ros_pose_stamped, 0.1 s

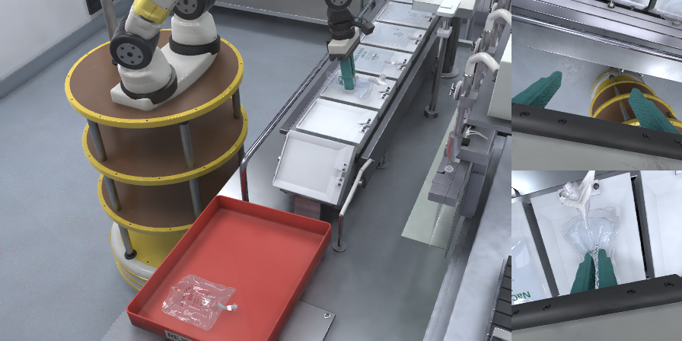R 661 20 191, 18 0 -98, 1 -100 0, 8. L 448 343 308, 0 0 -100, 0 -100 0, 110. Camera 1103 -1305 1071, -38 66 -65, 89 46 -6
right_pose: {position: {x: 0.6609, y: 0.0198, z: 0.1907}, orientation: {x: 0.996, y: 0.003, z: 0.093, w: 0.001}}
right_gripper: {position: 0.0077}
left_pose: {position: {x: 0.4475, y: 0.3432, z: 0.3079}, orientation: {x: 1.000, y: 0.000, z: -0.001, w: 0.000}}
left_gripper: {position: 0.1100}

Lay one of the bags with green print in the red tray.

right_pose: {position: {x: 0.6588, y: 0.0192, z: 0.1835}, orientation: {x: 0.996, y: 0.003, z: 0.088, w: 0.001}}
right_gripper: {position: 0.0049}
left_pose: {position: {x: 0.4476, y: 0.3431, z: 0.3078}, orientation: {x: 1.000, y: 0.000, z: 0.000, w: 0.000}}
